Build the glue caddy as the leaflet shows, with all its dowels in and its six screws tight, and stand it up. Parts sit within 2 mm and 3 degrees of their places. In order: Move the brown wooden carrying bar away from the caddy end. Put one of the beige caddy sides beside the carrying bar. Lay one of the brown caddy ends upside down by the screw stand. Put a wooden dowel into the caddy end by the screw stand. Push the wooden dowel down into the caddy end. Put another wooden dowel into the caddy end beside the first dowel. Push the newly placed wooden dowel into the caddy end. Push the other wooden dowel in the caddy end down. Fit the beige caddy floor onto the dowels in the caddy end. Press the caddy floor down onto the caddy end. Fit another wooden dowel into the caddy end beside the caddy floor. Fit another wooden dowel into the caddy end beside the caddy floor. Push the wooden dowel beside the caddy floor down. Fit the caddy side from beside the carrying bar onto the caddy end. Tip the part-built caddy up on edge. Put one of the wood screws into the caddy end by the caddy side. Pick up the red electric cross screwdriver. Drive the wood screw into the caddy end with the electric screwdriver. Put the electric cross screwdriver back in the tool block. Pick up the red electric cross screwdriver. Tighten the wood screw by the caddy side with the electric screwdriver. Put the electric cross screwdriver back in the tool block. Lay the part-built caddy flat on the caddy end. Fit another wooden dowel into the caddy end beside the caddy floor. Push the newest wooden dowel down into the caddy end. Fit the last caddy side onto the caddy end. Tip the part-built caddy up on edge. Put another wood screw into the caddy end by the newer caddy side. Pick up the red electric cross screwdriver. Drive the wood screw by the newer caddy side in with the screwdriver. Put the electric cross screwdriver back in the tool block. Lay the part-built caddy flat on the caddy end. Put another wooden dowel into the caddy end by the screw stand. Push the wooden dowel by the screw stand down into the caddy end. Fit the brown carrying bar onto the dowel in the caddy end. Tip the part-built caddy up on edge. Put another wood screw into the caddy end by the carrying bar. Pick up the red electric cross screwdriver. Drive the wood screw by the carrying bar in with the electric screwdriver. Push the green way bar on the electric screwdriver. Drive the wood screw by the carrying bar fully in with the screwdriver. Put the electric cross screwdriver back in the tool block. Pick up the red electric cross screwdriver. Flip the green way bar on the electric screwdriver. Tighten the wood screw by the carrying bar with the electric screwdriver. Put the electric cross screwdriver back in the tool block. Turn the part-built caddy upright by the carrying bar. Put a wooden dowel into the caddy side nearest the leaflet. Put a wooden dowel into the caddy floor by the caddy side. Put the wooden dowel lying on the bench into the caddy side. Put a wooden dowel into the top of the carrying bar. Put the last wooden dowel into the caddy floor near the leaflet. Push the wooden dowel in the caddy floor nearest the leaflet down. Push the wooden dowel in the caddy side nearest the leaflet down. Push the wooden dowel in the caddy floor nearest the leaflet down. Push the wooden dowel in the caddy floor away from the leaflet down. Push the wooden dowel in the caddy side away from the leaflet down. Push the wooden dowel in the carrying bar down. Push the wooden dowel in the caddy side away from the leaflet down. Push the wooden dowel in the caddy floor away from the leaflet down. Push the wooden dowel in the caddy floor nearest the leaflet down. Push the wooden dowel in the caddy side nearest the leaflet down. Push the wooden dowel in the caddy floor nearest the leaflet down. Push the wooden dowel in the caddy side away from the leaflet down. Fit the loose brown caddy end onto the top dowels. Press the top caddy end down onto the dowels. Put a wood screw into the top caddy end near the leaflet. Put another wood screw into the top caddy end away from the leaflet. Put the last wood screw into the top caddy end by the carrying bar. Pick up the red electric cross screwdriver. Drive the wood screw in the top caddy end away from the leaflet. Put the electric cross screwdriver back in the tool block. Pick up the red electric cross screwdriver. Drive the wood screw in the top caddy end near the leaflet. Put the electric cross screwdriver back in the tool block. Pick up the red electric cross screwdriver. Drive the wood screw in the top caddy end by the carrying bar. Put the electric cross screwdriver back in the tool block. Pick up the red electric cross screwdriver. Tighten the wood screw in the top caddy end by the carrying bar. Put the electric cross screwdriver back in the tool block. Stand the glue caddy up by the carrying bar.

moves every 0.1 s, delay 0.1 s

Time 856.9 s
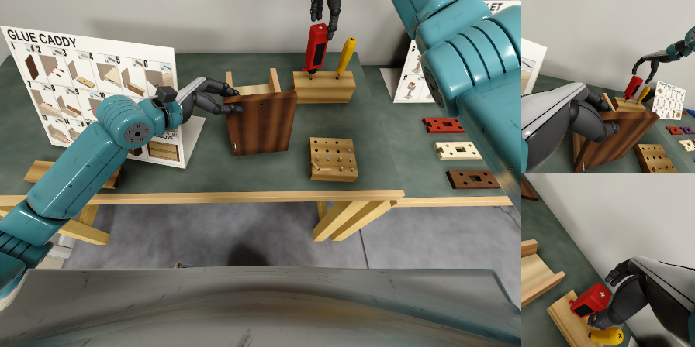C562 R542579398500600500471499596067t515504624i521586625m504587625e566541306 L490589340589545507509496400011t516466624i521440625m504439624e403588260 E500562

R499523501t500501500i500498500
R500519501t500505500i500495500m500498500
R500513501t500501500i500499500m500499500
R500509500t500505500i500498500m500498500
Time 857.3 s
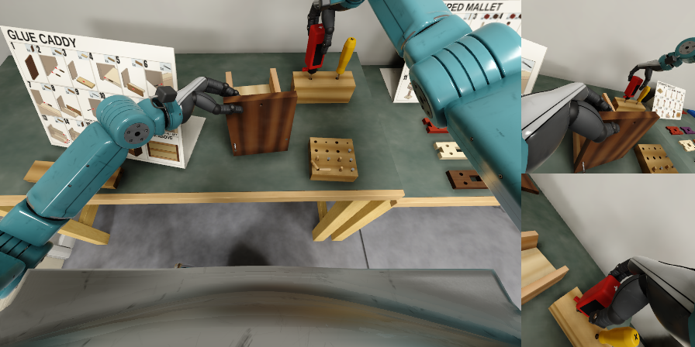C562 R542590399500600501471499596060t515509625i521583625m504585625e565545306 L490589340589545507509496400011t516466624i521440625m504439624e403588260 E500562

Rt500499500i500502500m500501500
Rt500499500m500501500
Rm500501500
hold
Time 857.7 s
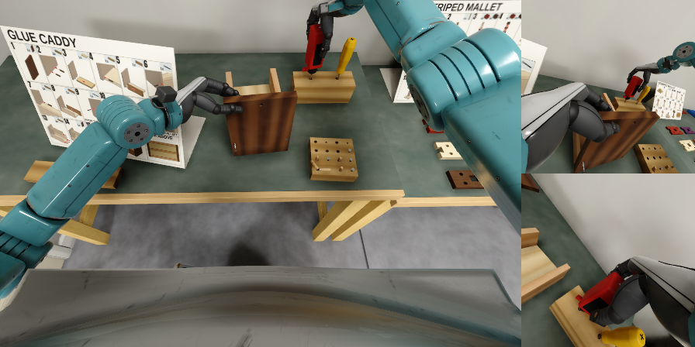C562 R542591399500600501472499596060t515509625i521584625m504585625e565545306 L490589340589545507509496400011t516466624i521440625m504439624e403588260 E500562

R500501501i500499500
R500503501t500504500i500497500m500499500
R500504500t500502500m500498500
R501506500t500503500m500499500
R501508501t500506500i500496500m500497500
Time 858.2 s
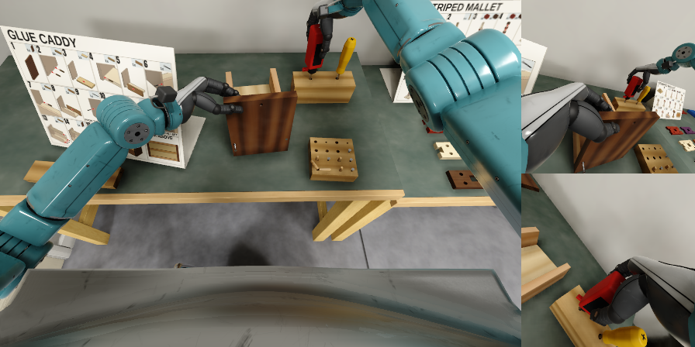C562 R542593399500600501472499596056t515511625i521581625m504584625e565546306 L490589340589545507509496400011t516466624i521440625m504439624e403588260 E500562

R500508500t500503500i500498500m500496500
R499507500t500503500i500497500m500498500
R500507500i500499500m500498500
R500506500t500502500i500499500
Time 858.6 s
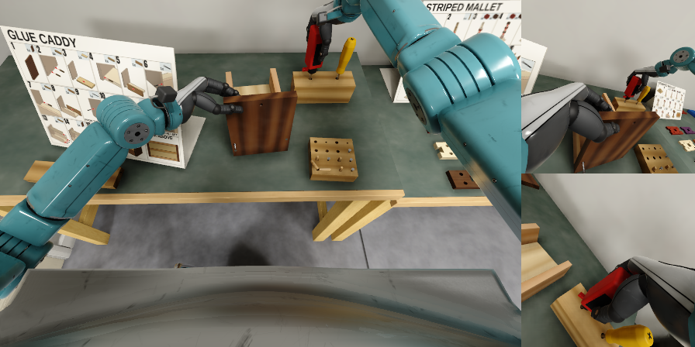C562 R542596399500600501472499596049t515515625i521578625m504581625e564547305 L490589340589545507509496400011t516466624i521440625m504439624e403588260 E500562

R500504500t500506499i500496500m500498500
R500503501t500501500i500499500m500499500
R500502501t500498500i500501500m500499500
Rt500497500
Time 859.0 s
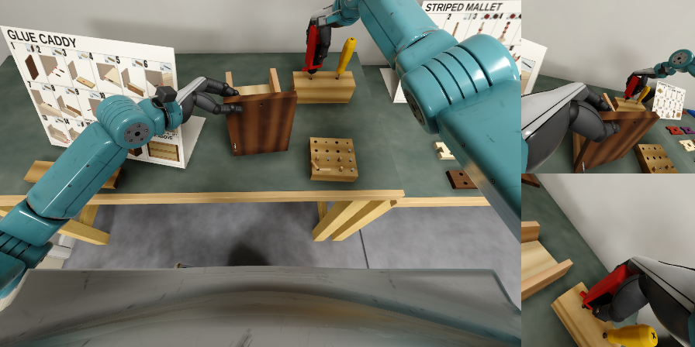C562 R542597399500600501472499596045t515518624i521576625m504579625e564547305 L490589340589545507509496400011t516466624i521440625m504439624e403588260 E500562

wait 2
Rt500503500i500497500m500497500
Rt500505500i500495500m500495500
Rm500495500
Rt500504500i500496500m500495500
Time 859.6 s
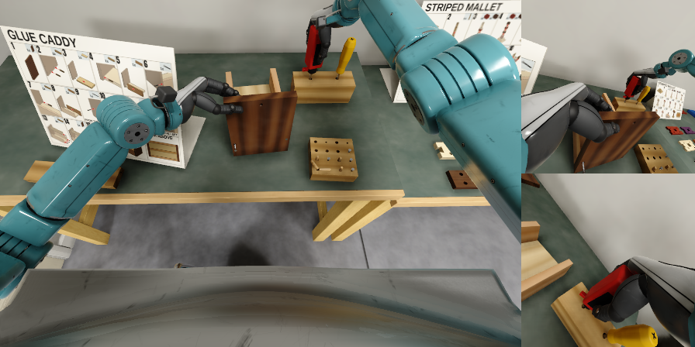C562 R542597399500600501472499596040t515519624i521574625m504574625e563547305 L490589340589545507509496400011t516466624i521440625m504439624e403588260 E500562

Rt500499500i500501500m500495500
Rt500501500i500499500m499500500
Rt500506499i500497499m500500499
Rt501511498i500494499m500499499
Rt501511498i500494499m500497499
Ri500494499m500496499
Ri500493499
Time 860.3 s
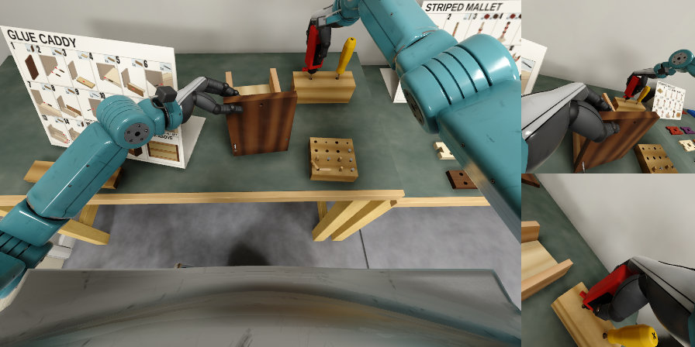C562 R542597399500600501472499596037t515520624i521573625m504573625e564547305 L490589340589545507509496400011t516466624i521440625m504439624e403588260 E500562

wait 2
R500501500
R500503500
R500504500
R500505500
hold
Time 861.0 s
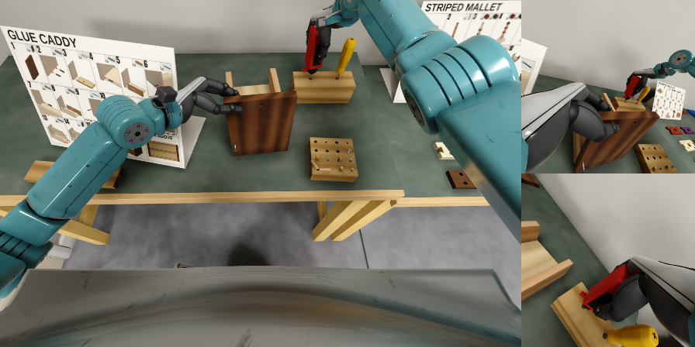C562 R542598399499600501472499596037t515520624i521573625m504573625e564547305 L490589340589545507509496400011t516466624i521440625m504439624e403588260 E500562

hold
R500505500499500499500
hold
hold
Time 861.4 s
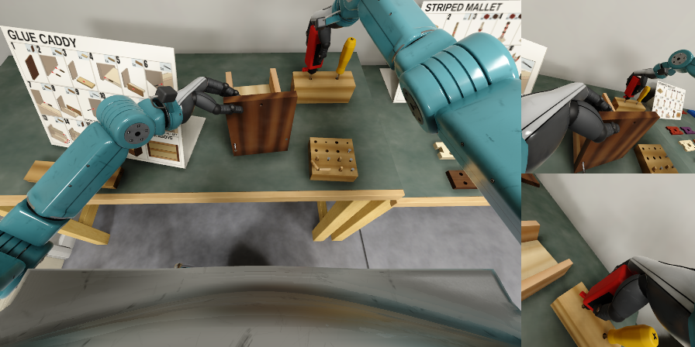C562 R542598399500600501471499596037t515520624i521573625m504573625e563546306 L490589340589545507509496400011t516466624i521440625m504439624e403588260 E500562

hold
hold
hold
hold
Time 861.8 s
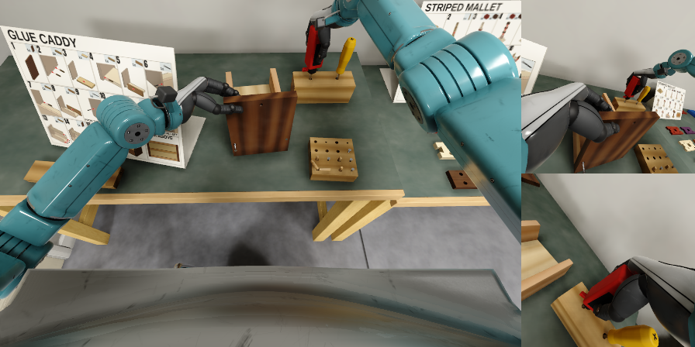C562 R542598399500600501471499596037t515520624i521573625m504573625e563546306 L490589340589545507509496400011t516466624i521440625m504439624e403588260 E500562

hold
hold
hold
hold
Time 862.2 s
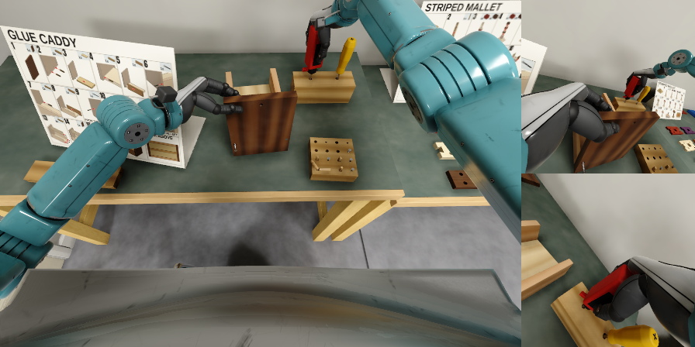C562 R542598399500600501471499596037t515520624i521573625m504573625e563546306 L490589340589545507509496400011t516466624i521440625m504439624e403588260 E500562

hold
hold
hold
hold
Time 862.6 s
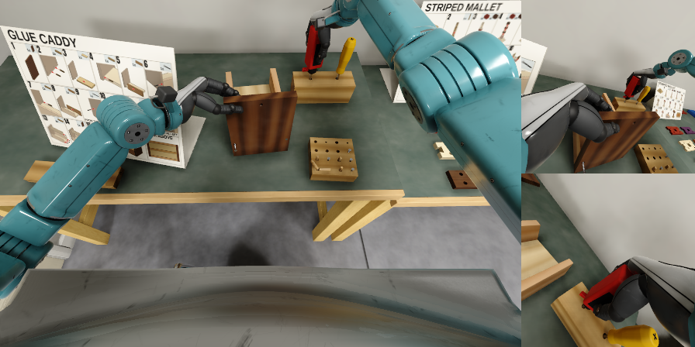C562 R542598399500600501471499596037t515520624i521573625m504573625e563546306 L490589340589545507509496400011t516466624i521440625m504439624e403588260 E500562

hold
hold
hold
hold
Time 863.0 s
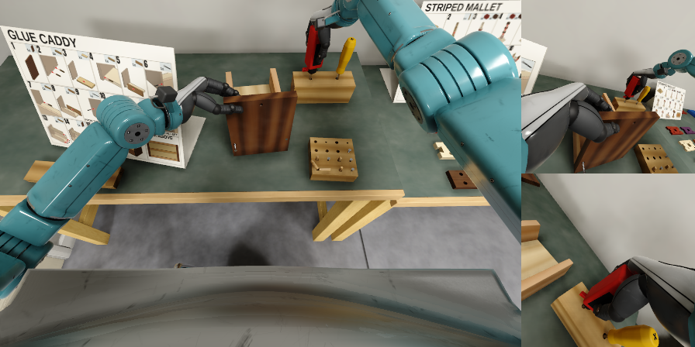C562 R542598399500600501471499596037t515520624i521573625m504573625e563546306 L490589340589545507509496400011t516466624i521440625m504439624e403588260 E500562

hold
hold
hold
hold
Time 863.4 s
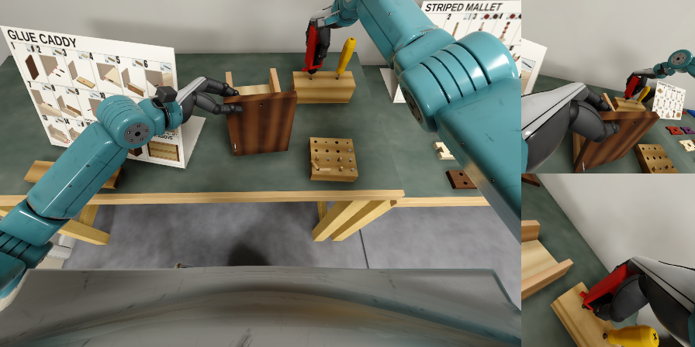C562 R542598399500600501471499596037t515520624i521573625m504573625e563546306 L490589340589545507509496400011t516466624i521440625m504439624e403588260 E500562

hold
hold
hold
hold
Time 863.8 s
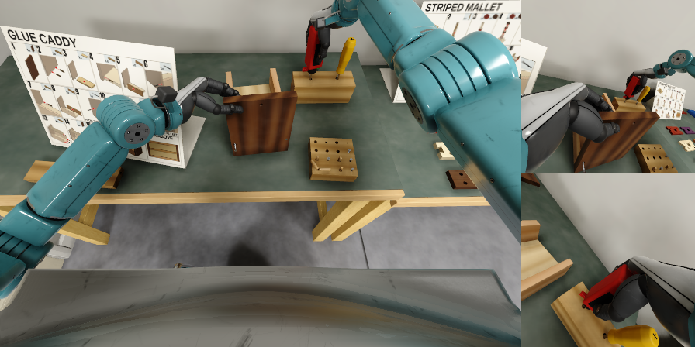C562 R542598399500600501471499596037t515520624i521573625m504573625e563546306 L490589340589545507509496400011t516466624i521440625m504439624e403588260 E500562

hold
hold
hold
hold
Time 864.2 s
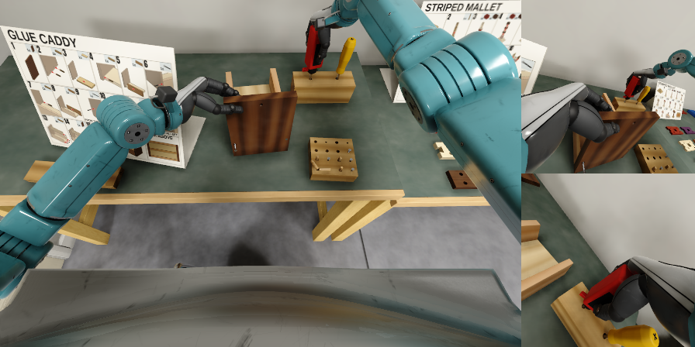C562 R542598399500600501471499596037t515520624i521573625m504573625e563546306 L490589340589545507509496400011t516466624i521440625m504439624e403588260 E500562

hold
hold
hold
R500505500t502513498i499492499m501496500
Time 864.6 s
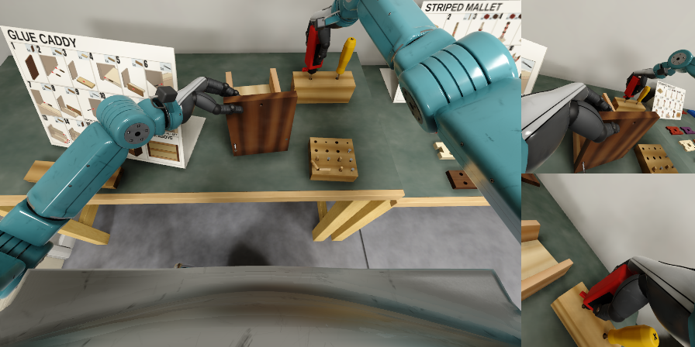C562 R542598399500600501471499596037t515520624i521573625m504573625e563546306 L490589340589545507509496400011t516466624i521440625m504439624e403588260 E500562

R500506500t503525494i499484496m501492498
Rt504535489i499478494m500488497
Rt504535488i499478493
Rt505535488i499477493m500487496
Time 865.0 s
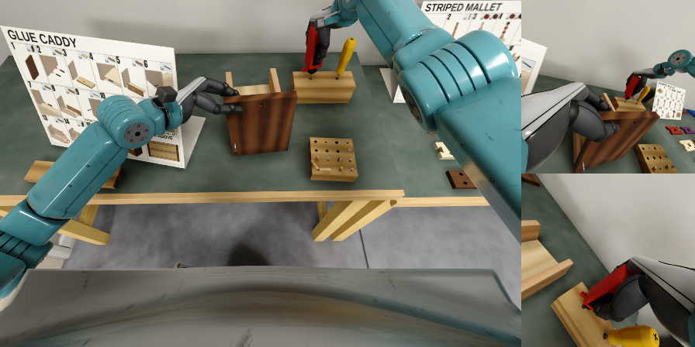C562 R542598399500600501471499596036t515521624i521572625m504572625e562546306 L490589340589545507509496401011t516466624i521440625m504439624e403588260 E500562

R501505500
hold
hold
hold
